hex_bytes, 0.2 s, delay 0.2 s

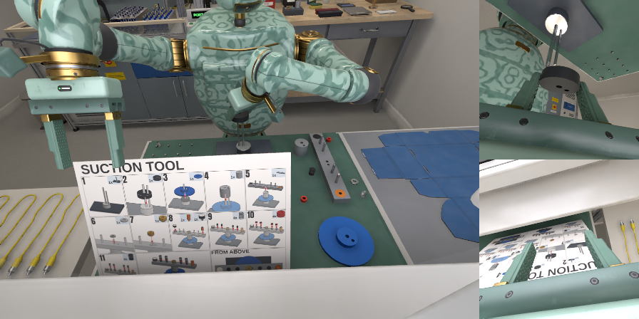R -245 243 260, -1 87 -50, -100 -2 -1, 75. L -18 372 579, -32 81 50, -84 0 -54, 55. Base. Camera 577, -3 70 72, 100 5 0

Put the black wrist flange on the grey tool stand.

8008008008008008005177F47B486B80080080096D800800800
